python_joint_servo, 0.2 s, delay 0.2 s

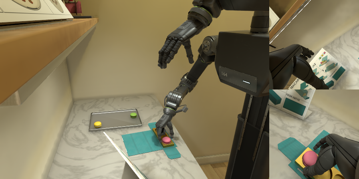R joints -2 35 -35 122 18 -57 46, 390 -93 851, -5 34 -94, 99 14 0, 36, tips 12 5 105, 13 72 105, 5 36 62, -8 34 55, -19 34 49. L joints 131 40 -101 112 90 -81 72, 485 107 1281, 0 0 -100, -100 0 0, 81, tips 13 10 103, 18 -89 104, 3 -90 105, -11 -90 102, -24 -88 86. Torso joints 802. Base. Camera 768 563 1408, -30 -88 -37, -94 33 -2
right.servo_j([-0.032, 0.618, -0.607, 2.128, 0.307, -0.996, 0.803])
right.gripper.move(0.036)
right.move_thumb(0.012, 0.005, 0.105)
right.move_index(0.013, 0.072, 0.105)
right.move_middle(0.005, 0.036, 0.062)
right.move_ring(-0.008, 0.034, 0.055)
right.move_little(-0.019, 0.034, 0.049)
left.servo_j([2.295, 0.693, -1.770, 1.956, 1.571, -1.411, 1.258])
left.gripper.move(0.081)
left.move_thumb(0.013, 0.010, 0.103)
left.move_index(0.018, -0.089, 0.104)
left.move_middle(0.003, -0.090, 0.105)
left.move_ring(-0.011, -0.090, 0.102)
left.move_little(-0.024, -0.088, 0.086)
torso.move(0.802)
base.move(0.000, 0.000, 0.000)

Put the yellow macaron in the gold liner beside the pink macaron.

right.servo_j([0.014, 0.668, -0.524, 2.194, 0.375, -1.079, 0.885])
right.gripper.move(0.041)
right.move_thumb(0.012, 0.002, 0.105)
right.move_index(0.013, 0.076, 0.105)
right.move_ring(-0.009, 0.034, 0.056)
right.move_little(-0.018, 0.034, 0.048)
